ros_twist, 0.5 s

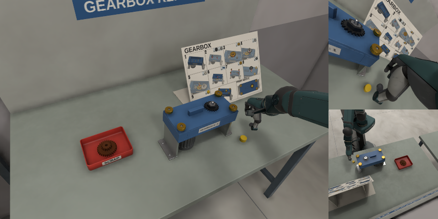R 338 -487 109, 1 0 -100, 46 -89 0, 26, tips 16 18 107, 16 75 107, 6 43 74. Base. Camera 369 170 699, 32 -65 -69, -88 -47 3

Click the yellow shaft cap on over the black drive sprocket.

twist: {linear: {x: -0.013, y: -0.001, z: -0.157}, angular: {x: 0.00, y: 0.00, z: 0.00}}
gripper: {position: 0.026}
thumb: {thumb_x: 0.000, thumb_y: 0.000, thumb_z: 0.000}
index: {index_x: 0.000, index_y: 0.000, index_z: 0.000}
middle: {middle_x: 0.000, middle_y: 0.000, middle_z: 0.000}
cmd_vel: {linear: {x: 0.000, y: 0.000}, angular: {z: 0.000}}
